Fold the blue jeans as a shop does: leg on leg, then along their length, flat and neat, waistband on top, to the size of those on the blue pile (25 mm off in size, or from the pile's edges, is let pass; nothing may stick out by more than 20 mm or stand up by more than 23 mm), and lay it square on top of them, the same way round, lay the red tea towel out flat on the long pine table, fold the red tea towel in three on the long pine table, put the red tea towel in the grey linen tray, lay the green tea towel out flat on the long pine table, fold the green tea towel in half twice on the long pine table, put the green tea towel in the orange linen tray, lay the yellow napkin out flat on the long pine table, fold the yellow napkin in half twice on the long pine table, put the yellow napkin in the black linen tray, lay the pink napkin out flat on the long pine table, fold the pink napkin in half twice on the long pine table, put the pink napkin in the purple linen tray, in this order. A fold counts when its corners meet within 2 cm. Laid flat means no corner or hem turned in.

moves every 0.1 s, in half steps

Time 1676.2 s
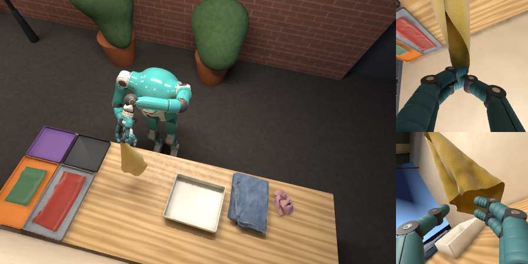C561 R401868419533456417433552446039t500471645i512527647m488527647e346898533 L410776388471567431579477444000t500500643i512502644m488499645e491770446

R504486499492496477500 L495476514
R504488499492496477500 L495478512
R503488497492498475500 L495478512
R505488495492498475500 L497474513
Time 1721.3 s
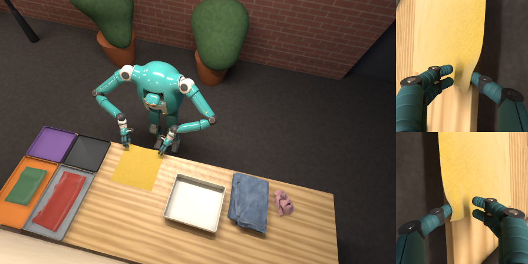C561 R380912445519570431483433428031t500476645i512524646m488524646e316866538 L450913429452570447517567573026t500521645i512478646m488479646e549857477

R500496490t500510497i500492498m500492498 L497496486t500496499i500504499m500504499
R500500492t500502500i500498500m500498500 Lt500502502i500500501m500498501
Rt500506498i500495499m500495499 Lt500502501
Rt500497502i500502501m500502501
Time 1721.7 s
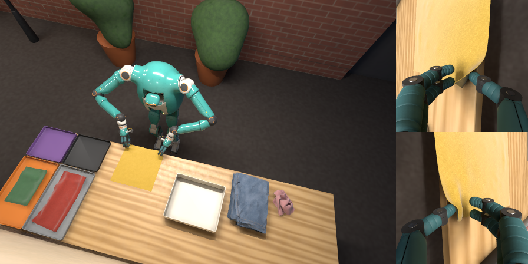C561 R380912444520570431483433427022t500481644i512520646m488520646e316866537 L450912428453570447517567573024t500521645i512479646m488480647e549857476

Lm500499500
Ri500502501m500502501
hold
Rt500499500
Rt500504500i500496500m500496500 Lt500496500i500504500m500504500
Rt500505500i500495500m500495500 Lt500495500i500505500m500505500
R500500502t500505500i500495500 L500500502t500495500i500505500m500505500
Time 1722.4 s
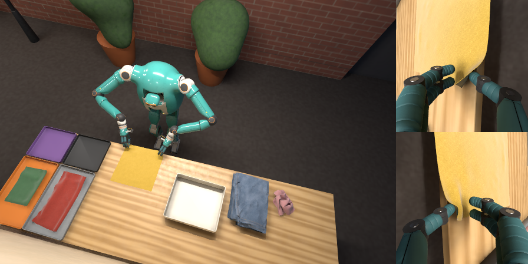C561 R380912444520570431483433428020t500481646i512519647m488519646e316866537 L450912428453570447517567573021t500519645i512482647m488482647e549857476

R501502504t500505500i500495500m500495500 L501500504t500495500i500505500m500505500
R501504504t500505500i500495500m500495500 L501502504t500495500i500505500m500505500
Rt500505500i500495500m500495500 Lt500495500i500505500m500505500
R500504502t500505500i500495500m500495500 L500504502t500495500i500505500m500505500
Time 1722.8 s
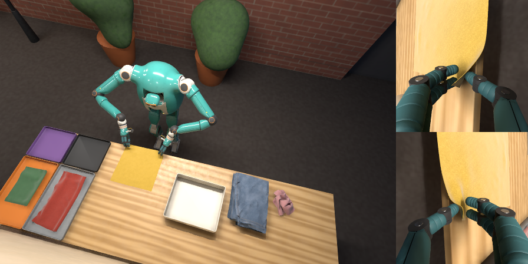C561 R380913445520570431483433428009t500487646i512513647m488513647e316866537 L450912428453570447517567573009t500513645i512487647m488487647e549857476

R500504502t500505500i500495500m500495500 L502504501t500495500i500505500m500505500
R503504503t500505500i500495500m500495500 L501504504t500495500i500506500m500505500
R501504504t500505500i500495500m500495500 L501504504t500495500i500506500m500506500
R501504504t500505500i500495500m500495500 L501504504t500495500i500506500m500506500
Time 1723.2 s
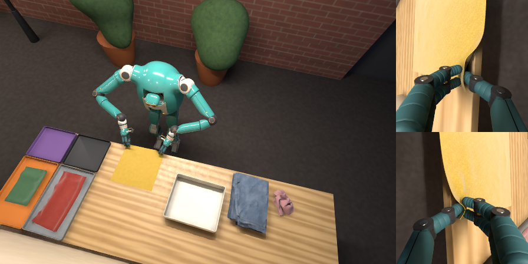C561 R381913445520570431483433428000t500493646i512508647m488508647e316867538 L450913429453570447517567573000t500508646i512493647m488492647e549857476

R499502502t500505500i500494500m500495500 L501504504t500495500i500506500m500507500
R500502502t500505500i500494500m500494500 L501502504t500498499i500503499m500504499
R500502502t500503499i500497499m500498499 L501502504t500487494i500511495m500512495
R501502504t500514493i500489495m500489495 L502502501t500476487i500519490m500520489
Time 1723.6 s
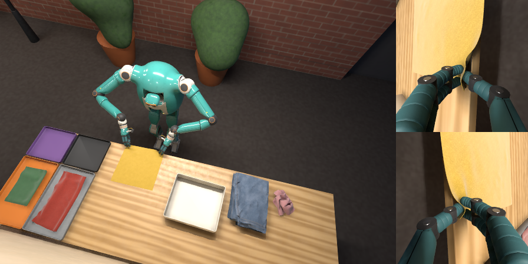C561 R381914446520570431483433428000t500494647i512505648m488506648e316867538 L450914430453570447517567573000t500508647i512495648m488493649e549858477

Rt500524486i500482490m500481490 Lt500470482i500523487m500525486
Rt500529481i500477487m500476487
Rt500528482 L500500500
Ri500481489
